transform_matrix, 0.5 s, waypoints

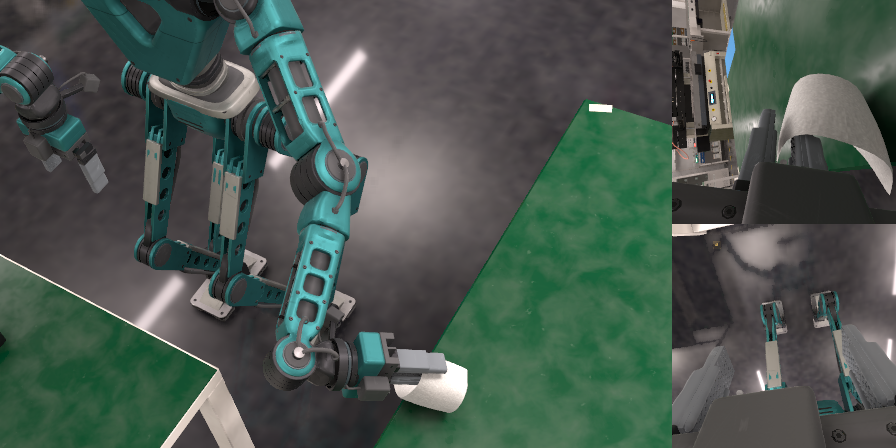R 346 29 907, 0 0 -100, 0 -100 0, 94. L 361 692 838, -58 70 -42, 27 -32 -91, 16. Camera 889 1021 1980, -47 -40 -79, -52 85 -12
right matrix: 1.000 -0.001 -0.001 0.346 -0.001 -1.000 0.000 0.029 -0.001 0.000 -1.000 0.907; gripper: 0.094
left matrix: 0.768 0.267 -0.582 0.361 0.641 -0.322 0.697 0.692 -0.002 -0.908 -0.419 0.838; gripper: 0.016

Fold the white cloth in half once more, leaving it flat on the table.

left matrix: 0.768 0.268 -0.582 0.363 0.641 -0.322 0.697 0.692 0.000 -0.908 -0.419 0.836; gripper: 0.000
